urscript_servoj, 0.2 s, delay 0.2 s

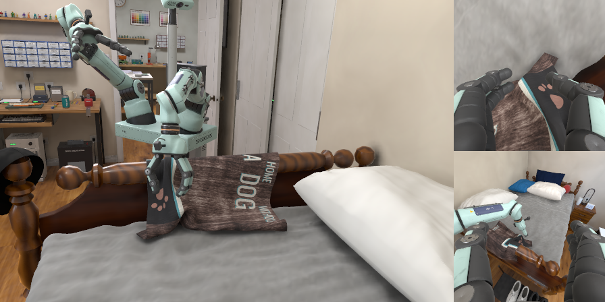R joints -10 52 55 52 -37 54 44, 710 242 1449, 30 87 -39, 94 -33 0, 152, tips 0 -92 177, 15 91 178, -15 91 178. L joints 16 55 -14 38 -30 75 57, 786 579 1046, 25 14 -96, 19 -98 -10, 64, tips 0 44 177, 15 -43 178, -15 -43 178. Torso joints 579. Camera 1598 1186 1526, -85 -42 -32, -46 89 5
servoj([-0.1660, 0.9024, 0.9648, 0.9043, -0.6492, 0.9349, 0.7696]) # right
rq_move(0) # right
set_thumb([0.000, -0.092, 0.177]) # right
set_index([0.015, 0.091, 0.178]) # right
set_middle([-0.015, 0.091, 0.178]) # right
servoj([0.2860, 0.9591, -0.2525, 0.6594, -0.5180, 1.3041, 0.9921]) # left
rq_move(147) # left
set_thumb([0.000, 0.044, 0.177]) # left
set_index([0.015, -0.043, 0.178]) # left
set_middle([-0.015, -0.043, 0.178]) # left
set_torso([0.579])

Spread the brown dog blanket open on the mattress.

servoj([-0.1659, 0.9029, 0.9650, 0.9034, -0.6491, 0.9356, 0.7689]) # right
set_index([0.015, 0.090, 0.178]) # right
servoj([0.2676, 0.9928, -0.2225, 0.6154, -0.5641, 1.2702, 0.7548]) # left
